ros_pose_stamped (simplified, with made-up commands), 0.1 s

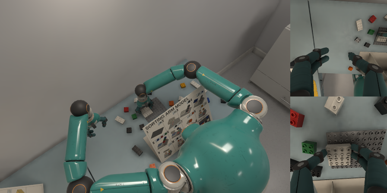R 507 58 836, 0 0 -100, -5 -100 0, 57, tips 0 -37 145, 12 37 146, -12 37 146. L 464 365 1064, 0 0 -100, -1 -100 0, 49, tips 0 34 145, 12 -32 146, -12 -32 146. Base. Camera 4 304 1932, 46 -24 -86, -59 -80 -9
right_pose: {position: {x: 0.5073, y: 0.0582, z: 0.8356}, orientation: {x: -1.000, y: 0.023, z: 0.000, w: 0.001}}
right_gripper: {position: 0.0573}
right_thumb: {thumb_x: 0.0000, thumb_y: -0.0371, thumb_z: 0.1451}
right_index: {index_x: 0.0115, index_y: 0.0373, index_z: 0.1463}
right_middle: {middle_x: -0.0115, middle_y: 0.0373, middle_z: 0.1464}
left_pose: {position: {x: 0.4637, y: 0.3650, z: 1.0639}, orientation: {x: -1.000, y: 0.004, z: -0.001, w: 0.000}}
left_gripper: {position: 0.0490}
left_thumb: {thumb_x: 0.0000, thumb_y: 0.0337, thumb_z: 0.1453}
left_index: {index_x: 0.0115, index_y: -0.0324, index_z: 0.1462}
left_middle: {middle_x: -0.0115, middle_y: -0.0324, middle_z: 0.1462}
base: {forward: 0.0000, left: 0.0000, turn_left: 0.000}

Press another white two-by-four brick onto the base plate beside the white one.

right_pose: {position: {x: 0.5073, y: 0.0582, z: 0.8336}, orientation: {x: -1.000, y: 0.023, z: 0.000, w: 0.001}}
right_gripper: {position: 0.0426}
right_thumb: {thumb_x: 0.0000, thumb_y: -0.0077, thumb_z: 0.1363}
right_index: {index_x: 0.0115, index_y: 0.0132, index_z: 0.1414}
right_middle: {middle_x: -0.0115, middle_y: 0.0133, middle_z: 0.1414}
left_pose: {position: {x: 0.4637, y: 0.3650, z: 1.0638}, orientation: {x: -1.000, y: 0.004, z: -0.001, w: 0.000}}
left_gripper: {position: 0.0496}
left_thumb: {thumb_x: 0.0000, thumb_y: 0.0340, thumb_z: 0.1453}
left_index: {index_x: 0.0115, index_y: -0.0327, index_z: 0.1463}
left_middle: {middle_x: -0.0115, middle_y: -0.0327, middle_z: 0.1463}
